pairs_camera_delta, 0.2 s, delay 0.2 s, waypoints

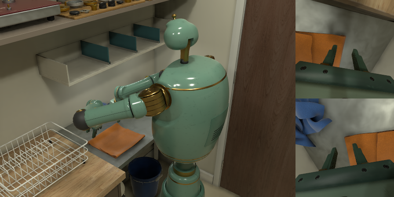R -201 123 1849, -24 75 61, 77 53 -35, 43. L -329 201 1708, -22 75 63, -73 -55 40, 42. Base. Camera 1919, -1 -88 -48

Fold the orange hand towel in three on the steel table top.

R: position x=-7 y=+29 z=+17 rotation rx=-7.2 ry=+5.9 rz=-8.1 grip=-3 | L: position x=-6 y=+27 z=+21 rotation rx=-7.6 ry=+2.5 rz=-9.1 | base forward=+0 left=+0 turn_left=+0.0
